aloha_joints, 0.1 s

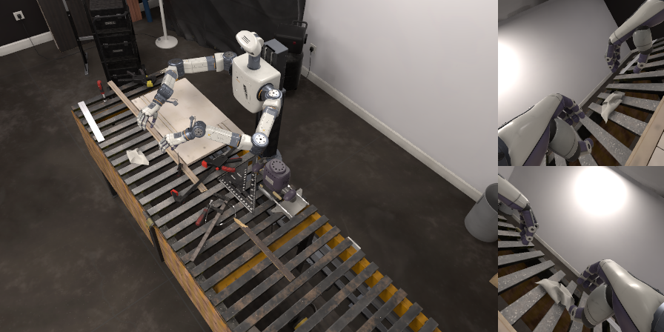R joints 87 28 -76 82 -136 51 -132, 749 -52 991, 43 16 -89, 85 26 46, 42, tips 15 19 124, 21 76 126, 4 75 125, -12 76 122, -28 78 109. L joints 82 40 -68 85 61 -47 25, 732 138 979, 37 -21 -91, -82 38 -42, 40, tips 15 -20 124, 21 -74 125, 4 -75 125, -12 -75 122, -27 -77 109. Torso joints 559. Base. Camera 1240 1449 2492, -40 -49 -77, -80 60 4
[1.427, 0.695, -1.192, 1.487, 1.073, -0.812, 0.430, 0.41, 0.015, -0.020, 0.124, 0.021, -0.074, 0.125, 0.004, -0.075, 0.125, -0.012, -0.075, 0.122, -0.027, -0.077, 0.109, 1.520, 0.482, -1.320, 1.435, -2.380, 0.896, -2.310, 0.44, 0.015, 0.019, 0.124, 0.021, 0.076, 0.126, 0.004, 0.075, 0.125, -0.012, 0.076, 0.122, -0.028, 0.078, 0.109, 0.559, 0.000, 0.000, 0.000]

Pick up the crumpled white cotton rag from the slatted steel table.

[1.373, 0.591, -1.197, 1.351, 1.063, -0.645, 0.319, 0.42, 0.015, -0.019, 0.124, 0.021, -0.075, 0.126, 0.004, -0.075, 0.125, -0.012, -0.074, 0.122, -0.027, -0.077, 0.109, 1.436, 0.448, -1.331, 1.357, -2.509, 0.712, -2.295, 0.44, 0.015, 0.018, 0.124, 0.021, 0.076, 0.125, 0.004, 0.075, 0.125, -0.012, 0.075, 0.122, -0.028, 0.078, 0.109, 0.559, 0.000, 0.000, 0.000]
